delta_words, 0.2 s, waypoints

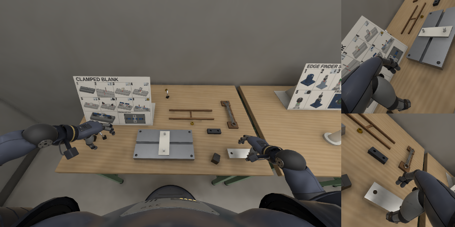R 374 609 219, -1 100 1, 1 -1 100, 71, tips 15 4 125, 24 89 126, 7 90 125, -10 40 66, -21 39 59. L -306 522 238, 0 100 0, -58 1 -81, 75, tips 15 -2 124, 24 -91 125, 7 -91 125, -10 -41 66, -22 -39 60. Base. Camera 682, 0 80 59, 100 0 0

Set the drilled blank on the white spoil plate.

R right 0t500500500i500500500m500500500r500500500l500500500 L left 57 up 15 near 7 ccw 12t500500500i500500500m500500500r500500500l501500499 B500500500
